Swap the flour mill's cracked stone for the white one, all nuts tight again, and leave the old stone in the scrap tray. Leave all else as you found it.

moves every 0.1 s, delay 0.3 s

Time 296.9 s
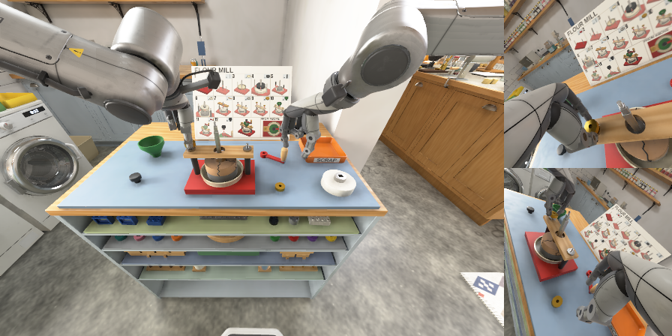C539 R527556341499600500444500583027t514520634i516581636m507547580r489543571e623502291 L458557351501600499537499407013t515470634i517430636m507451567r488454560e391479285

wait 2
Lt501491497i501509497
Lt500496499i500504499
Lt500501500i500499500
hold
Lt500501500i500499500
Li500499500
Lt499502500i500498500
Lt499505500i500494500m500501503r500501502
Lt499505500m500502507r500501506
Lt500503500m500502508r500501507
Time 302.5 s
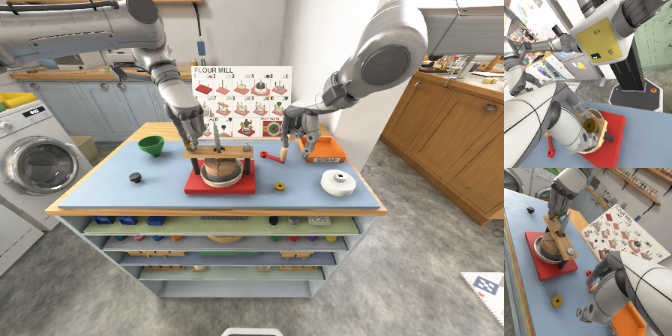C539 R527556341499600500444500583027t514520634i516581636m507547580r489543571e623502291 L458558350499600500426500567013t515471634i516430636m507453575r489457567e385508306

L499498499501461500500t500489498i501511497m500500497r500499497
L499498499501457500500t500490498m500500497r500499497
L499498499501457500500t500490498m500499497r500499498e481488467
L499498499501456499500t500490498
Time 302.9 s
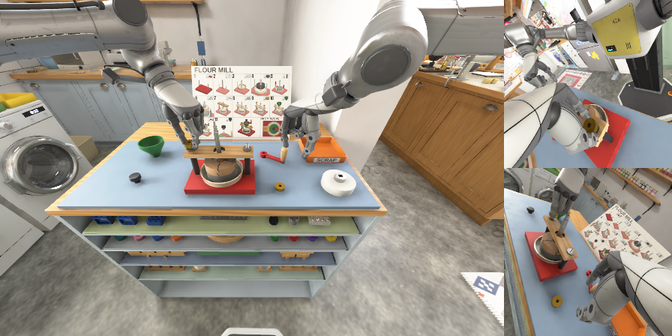C539 R527556341499600500444500583027t514520634i516581636m507547580r489543571e623502291 L458558350499600499407499536013t515470634i517430636m507453571r489456563e379505298

L499498499501456499500t500491498r500498499e489484468
L500498499501456499500t500491498m500499499
L500498499501456500500t500491498
L500498498501457500500t500491498
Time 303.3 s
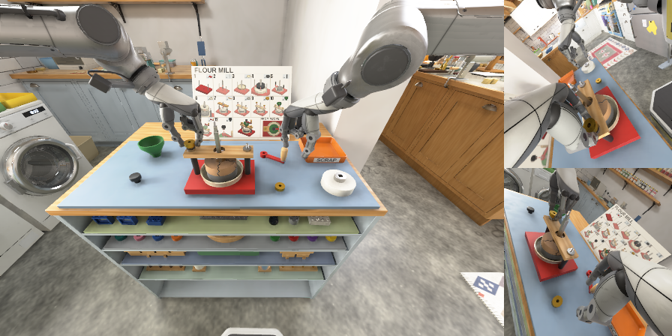C539 R527556341499600500444500583027t514520634i516581636m507547580r489543571e623502291 L458558351499600498403499475013t515470634i516429636m507452568r489454561e372500285

L500498498501457500500t500491498
L500498498502457500500t500491498e510484495
L500498499502456500500t500491498
L500498499501456500500t500491498i502512497
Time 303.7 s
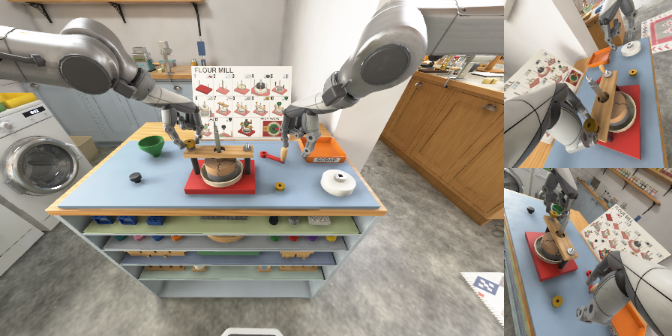C539 R527556341499600500444500583027t514520634i516581636m507547580r489543571e623502291 L458558351500600498435498424013t515470634i516429636m507451568r489453560e372493277

L501498499501456500500t500491498e528478514
L501498499501456501500t500491498
L501498499501461501500t500490497
L501499499500471501500t500490497
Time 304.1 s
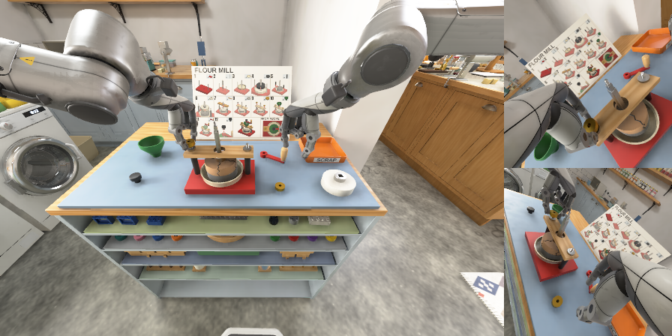C539 R527556341499600500444500583027t514520634i516581636m507547580r489543571e623502291 L458558351502600499492499400013t515470634i516430636m507451568r489453560e380486279

L500499499500483501500t500490497e523487507
L499498499500492501500t500490498
L500498498t500490498
Lt500490498
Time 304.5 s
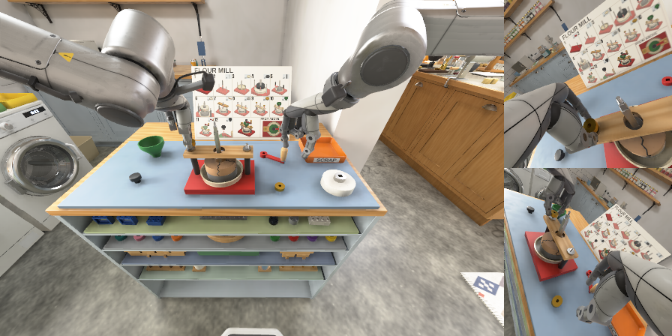C539 R527556341499600500444500583027t514520634i516581636m507547580r489543571e623502291 L458557351502600500534499406013t515470634i516430636m507451568r489453560e391479283

L500499499t500490498
Lt500490498
Lt500490497
Lt500490497
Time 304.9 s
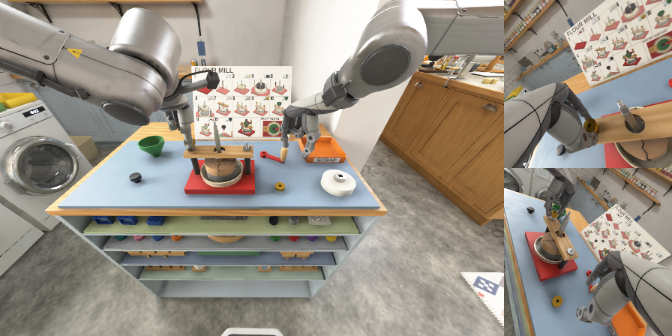C539 R527556341499600500444500583027t514520634i516581636m507547580r489543571e623502291 L458557351501600500536499407013t515470634i516430636m507451568r489453560e392478283

Lt500490497
Lt500490498
Lt500490498
Lt500490498
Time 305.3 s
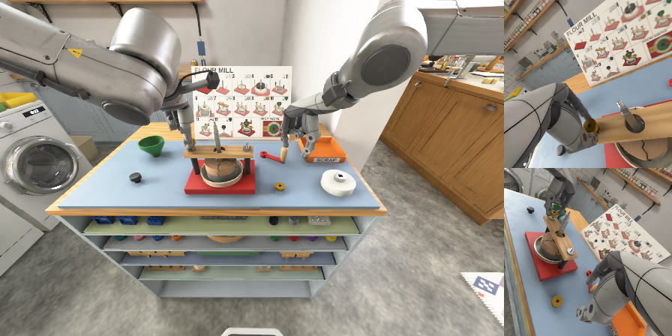C539 R527556341499600500444500583027t514520634i516581636m507547580r489543571e623502291 L458557351501600500536499407013t515470634i516430636m507451567r489453560e392478283

L500497498t500490498
L500495498t500490498
L500494498t500490498
L500493498t500490497
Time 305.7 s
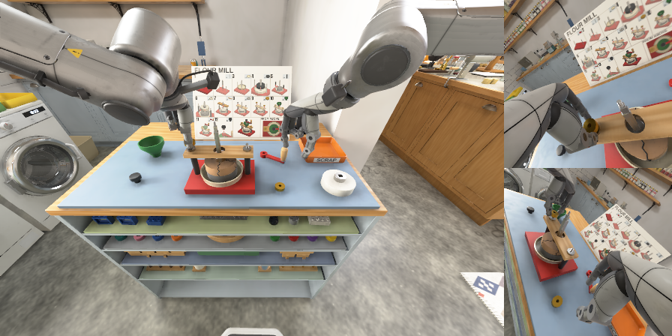C539 R527556341499600500444500583027t514520634i516581636m507547580r489543571e623502291 L458557351501600500536499407013t515470634i516430636m507451568r489453560e392477283

L500493499t500490497
L500493499t500490497
L500493499t500490498
L500493499t500490498
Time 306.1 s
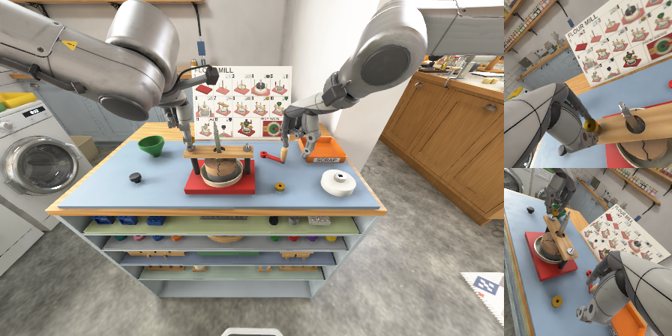C539 R527556341499600500444500583027t514520634i516581636m507547580r489543571e623502291 L458555351501600500536499407013t515470634i517430636m507451568r489453560e392477282

L500493499t500490498
L500494499t500490497
Lt500490497
L500498499t500490497
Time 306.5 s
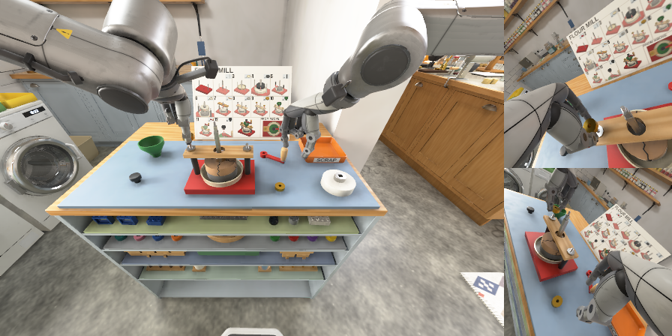C539 R527556341499600500444500583027t514520634i516581636m507547580r489543571e623502291 L458552351501600499536499407014t515470634i517430636m507451567r489453560e392476281

Lt499490498
Lt499490498
Lt499490498
Lt500490497
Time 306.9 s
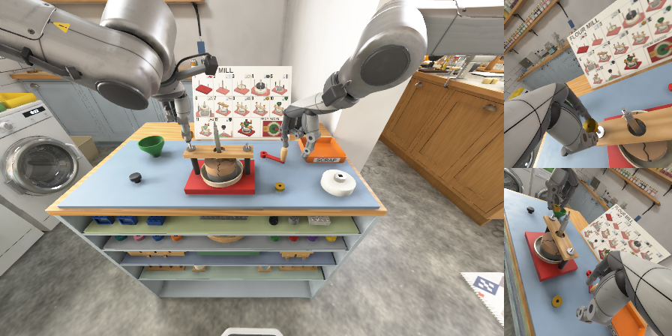C539 R527556341499600500444500583027t514520634i516581636m507547580r489543571e623502291 L458551351501600500536499407013t515470634i517430636m507451567r489453560e392476281

L499499499t500490497
Lt499490497
L497499498500502500500t499490498
L494499497500505500500t499490498
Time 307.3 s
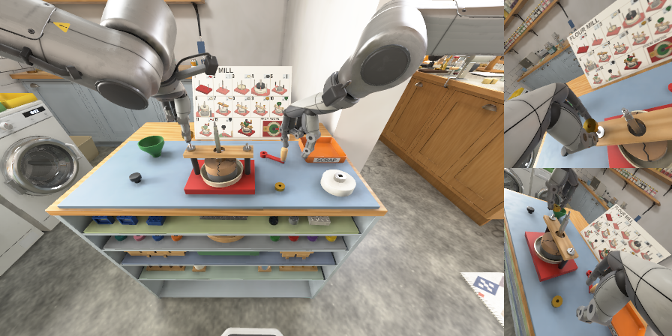C539 R527556341499600500444500583027t514520634i516581636m507547580r489543571e623502291 L458551351501600500536499407014t515470634i517430636m507451567r489453560e392476281

L489498497500509500500t499490498
L485498497500512500500t499490498
L482498496500514500500t499489497
L481499495500516500500t499489497
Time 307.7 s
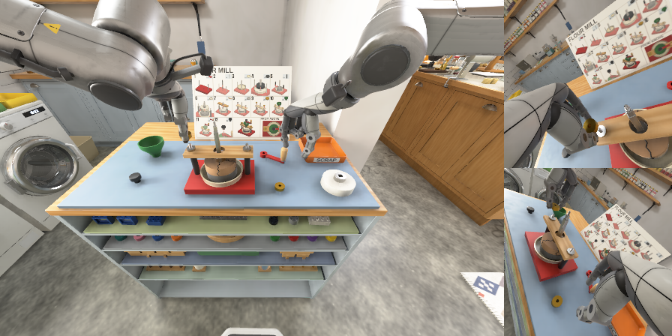C539 R527556341499600500444500583027t514520634i516581636m507547580r489543571e623502291 L455551350501600499529499404014t515470634i517431635m507451567r489453560e388478279

L480499495500516500500t499489497
L481499495500517500500t499490498
L483501494500517499500t499490498e477519482
L485505494500516499500t499490498
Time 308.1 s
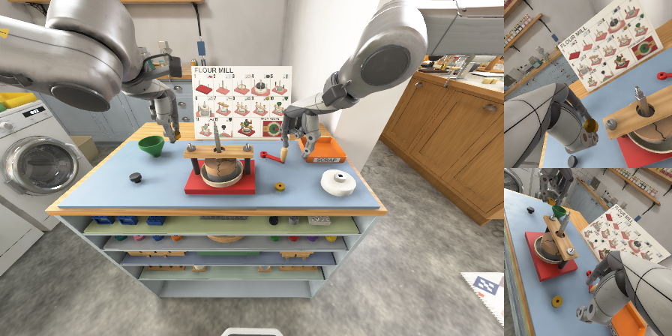C539 R527556341499600500444500583027t514520634i516581636m507547580r489543571e623502291 L448551349500600499508499400013t515470634i517430636m507451567r489453560e376486273

L487510494500516500500t499489497
L489515494500516500500t499489497
L491518495500517500500t499490497
L491520495500517500500t499490497
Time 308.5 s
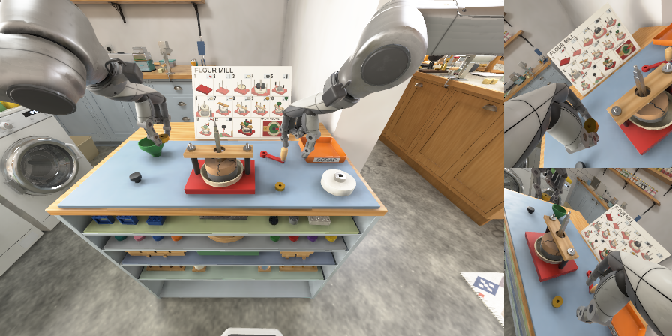C539 R527556341499600500444500583027t514520634i516581636m507547580r489543571e623502291 L442553347501600499484499401014t515470634i517431635m507451567r489453560e367494266

L491520495500516500500t499490498
L492520495500516499500t499490498
L492520495500516499500t499490498
L492522494500516500500t499489497
